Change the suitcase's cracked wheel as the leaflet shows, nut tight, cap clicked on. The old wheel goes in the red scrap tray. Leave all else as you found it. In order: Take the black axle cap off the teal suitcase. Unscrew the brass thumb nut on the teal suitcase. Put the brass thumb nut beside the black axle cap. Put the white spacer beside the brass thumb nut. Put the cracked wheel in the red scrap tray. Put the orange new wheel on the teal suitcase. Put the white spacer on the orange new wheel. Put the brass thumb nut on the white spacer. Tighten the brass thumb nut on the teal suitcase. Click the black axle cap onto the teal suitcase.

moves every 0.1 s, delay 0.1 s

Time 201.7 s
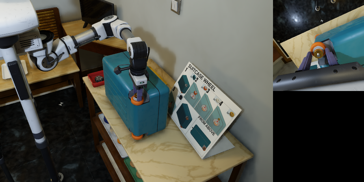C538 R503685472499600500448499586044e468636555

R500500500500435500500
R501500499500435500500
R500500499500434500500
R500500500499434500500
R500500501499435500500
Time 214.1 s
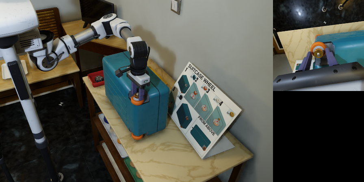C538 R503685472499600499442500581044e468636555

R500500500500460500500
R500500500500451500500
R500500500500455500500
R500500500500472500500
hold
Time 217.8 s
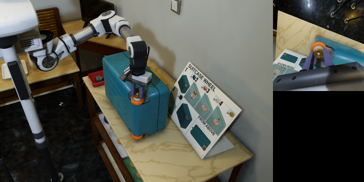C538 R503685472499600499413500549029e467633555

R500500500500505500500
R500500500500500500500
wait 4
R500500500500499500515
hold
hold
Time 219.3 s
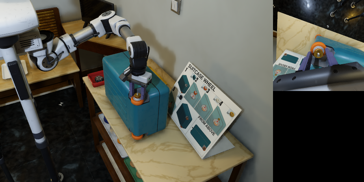C538 R503684472499600499414500550044e467633555

R500490500
R500487501
R500482502
R499480505500499500500
R497484514500498500500
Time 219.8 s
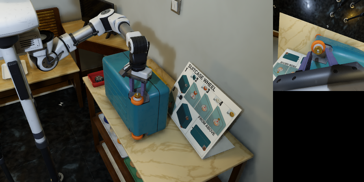C538 R503677473499600499413500550044e466630555

R495491525500496500491
R494496532500495500500
R494498533501495500500
R495499533501495500500
R494501534501495500500
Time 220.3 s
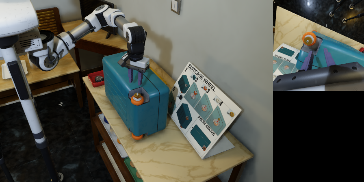C538 R500675487500600499410500543035e457629566

R494501537500495500500
R493500538500495500500
R494499537500495500500
R494500535501495500500
R493500535501495500500
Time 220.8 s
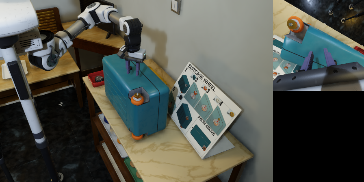C538 R496675505500600499406500535035e445631578

R492500535501495500500
R492499534500496500500
R493500531500497500500
R495504527
R496508523
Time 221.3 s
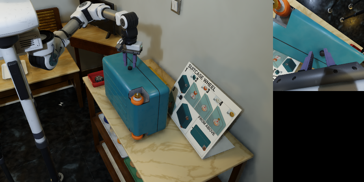C538 R493675521500600500404501529035e432633587

R498513515
R499515506
R500515500
R500511499
R501508500
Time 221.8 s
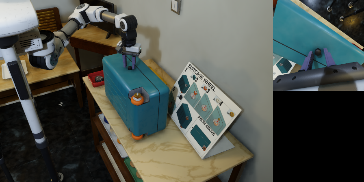C538 R492681525500600500404500530035e430637589

R501505501
hold
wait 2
R500500500500500500465
hold
R501499500
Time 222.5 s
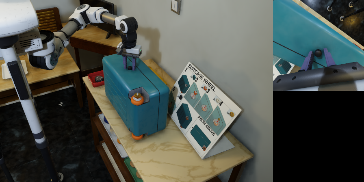C538 R492683525500600500404500529026e430638589

hold
hold
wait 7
R500498500
R500495500
R500491500
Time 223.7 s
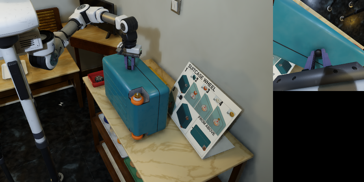C538 R493682525500600500404500529021e430637589

R500488499
R500484496
R501483491
R504487482
R506494473
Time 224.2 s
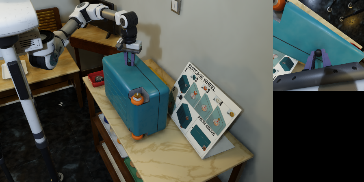C538 R493675522500600500404500529021e432633587

R507499466
R507501463
R507501461
R508501460
R507500460
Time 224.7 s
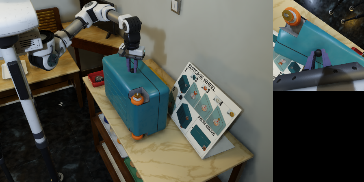C538 R497675501500600500404500529021e446629577

R507500461
R507498462
R507498462
R506498465
R505499469
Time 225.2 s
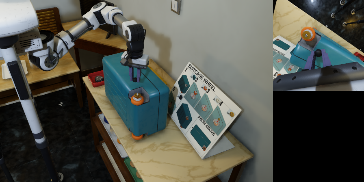C538 R501674484500600500404500529021e458626564

R505499473
R505500476
R504502479
R503504483
R501507490
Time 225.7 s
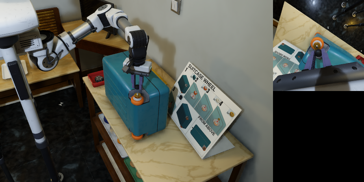C538 R503675473500600500404500529021e465625554

R500509497
R500508500
hold
R500502500
hold
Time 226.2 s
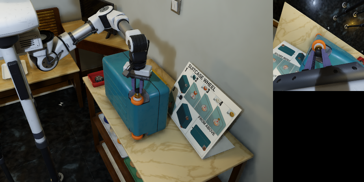C538 R503677472500600500404500529021e466627554

hold
hold
R499500499
R498501499
hold
hold
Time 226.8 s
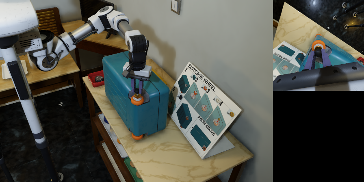C538 R502678472500600500404500529021e466627554

hold
R500501500
R500502500
R500504500
R500504500
R500504500
R500504500
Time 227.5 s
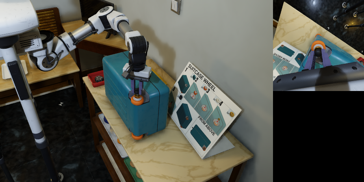C538 R502679472500600500404500529021e466627554

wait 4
R500503499
R500503500
R499504501
hold
R500503501
R501503501
R501504501
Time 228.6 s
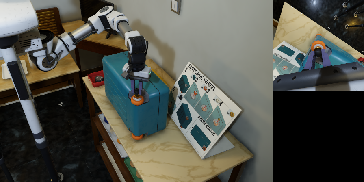C538 R502679472500600500404500530021e466627554

hold
R502504500
hold
R502503499
R500503499
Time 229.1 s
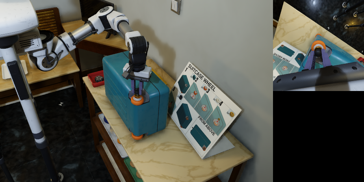C538 R503680472500600500404500529021e466628554

R499501500
R499502500
R500503500
R500505500
R500506499
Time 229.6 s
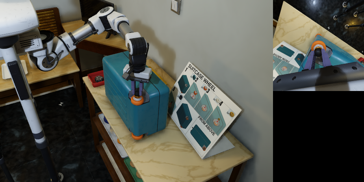C538 R503681472500600500404500529021e466628554

R500507500
R500509500
hold
R500509500501500501500
R500510500
hold
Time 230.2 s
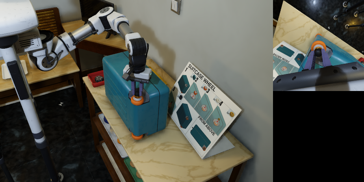C538 R503681472500600501404500529021e466628554

R500510501
hold
R501501500500500500500
hold
hold
hold
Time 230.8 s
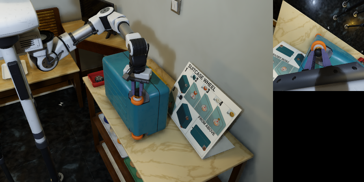C538 R503681472500600500404500529021e466628554

hold
hold
R501500500
hold
R501499500
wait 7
R502499500500500500529
hold
hold
hold
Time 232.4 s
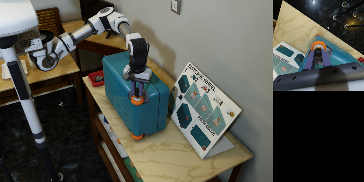C538 R503681472500600500404500529026e466628554

hold
hold
hold
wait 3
R500498500500500500540
R500495500500500500540
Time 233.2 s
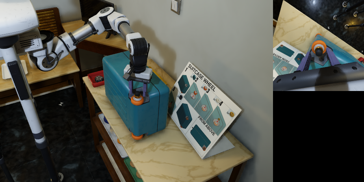C538 R503681472500600500404500529050e466628554

R500490499500500500540
R500486499500500500540
R500480500500500500540
R500476501500500500540
R500470500500500500529
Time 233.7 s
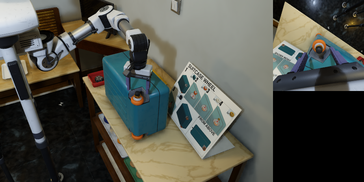C538 R503674472500600500404500529088e465624553

R501466500
R500465499
R500469498
R500475498
R500479499
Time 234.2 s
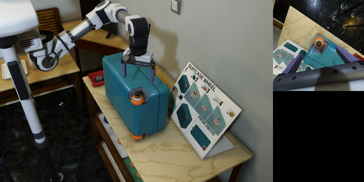C538 R503657471500600500404500529110e464618550

R500483500
R500487500
R500492500
R500495501
hold
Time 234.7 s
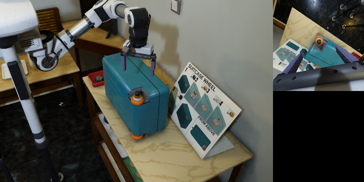C538 R503651471500600500404500529110e463615549

hold
hold
hold
hold
hold
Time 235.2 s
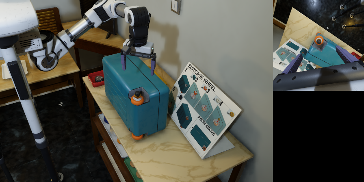C538 R503651472500600500404500529110e463615549

hold
hold
hold
hold
hold
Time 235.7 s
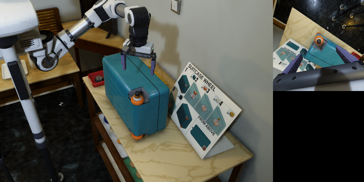C538 R503651472500600500404500529110e463615549

done
